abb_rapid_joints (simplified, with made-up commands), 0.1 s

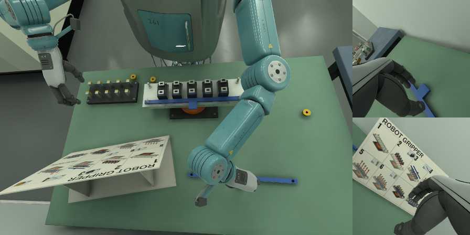R joints 94 51 -62 124 68 -90 53, 491 -180 243, 0 -1 -100, 97 26 0, 63, tips 15 8 125, 21 86 126, 4 86 126. L joints 79 27 -62 59 31 -111 112, 620 358 66, 0 -1 -100, 7 -100 1, 42, tips 15 -18 124, 21 -75 126, 4 -76 126. Torso joints 247. Base. Camera 659 251 678, -32 -22 -92, -27 95 -13
T_ROB_R: MoveAbsJ [93.8,51.2,-62.3,124.0,68.4,-89.7,52.7], v10, fine, tool0;
T_ROB_R: g_MoveTo 63.2;
T_ROB_R: Set_thumb [15.3,7.9,124.7];
T_ROB_R: Set_index [21.0,86.1,125.6];
T_ROB_R: Set_middle [3.9,86.1,125.6];
T_ROB_L: MoveAbsJ [78.6,26.7,-61.8,58.6,30.7,-111.0,112.4], v10, fine, tool0;
T_ROB_L: g_MoveTo 42.4;
T_ROB_L: Set_thumb [14.9,-18.2,124.3];
T_ROB_L: Set_index [20.9,-75.4,125.6];
T_ROB_L: Set_middle [3.9,-75.7,125.5];
Set_torso [247.0];
Set_base [0.0,0.0,0.0];

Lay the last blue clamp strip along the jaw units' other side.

T_ROB_R: MoveAbsJ [93.7,51.3,-62.3,124.0,68.4,-89.7,52.7], v10, fine, tool0;
T_ROB_R: g_MoveTo 63.6;
T_ROB_R: Set_thumb [15.3,8.1,124.7];
T_ROB_R: Set_index [21.0,86.6,125.6];
T_ROB_R: Set_middle [3.9,86.6,125.7];
T_ROB_L: MoveAbsJ [79.2,23.8,-61.2,47.5,29.3,-108.1,114.5], v500, fine, tool0;
T_ROB_L: Set_thumb [14.3,-17.4,124.3];
T_ROB_L: Set_index [20.9,-75.9,125.5];
T_ROB_L: Set_middle [3.9,-74.9,125.5];
Set_base [-0.1,0.0,0.0];
